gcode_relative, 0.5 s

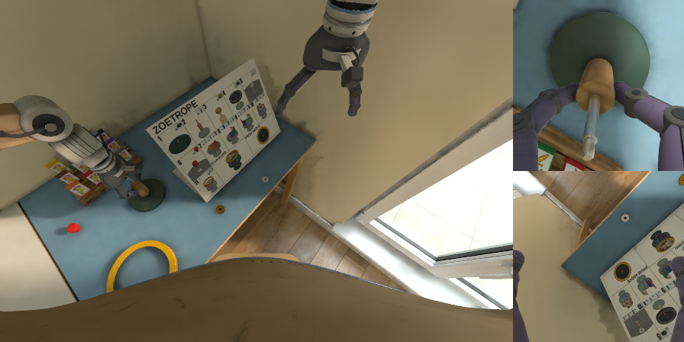R 392 -118 1103, 0 0 -100, 0 100 0, 126, tips 0 -74 146, 0 74 147. L 368 384 807, 5 -2 -100, -100 -3 -5, 24, tips 0 19 146, 0 -22 146. Base. Camera 86 2 1388, 50 0 -86, 0 -100 0

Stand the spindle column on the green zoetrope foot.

T2 G91 G1 X2.2 Y1.3 Z-0.5 A0.1 B-0.3 C-56.9 S9.7
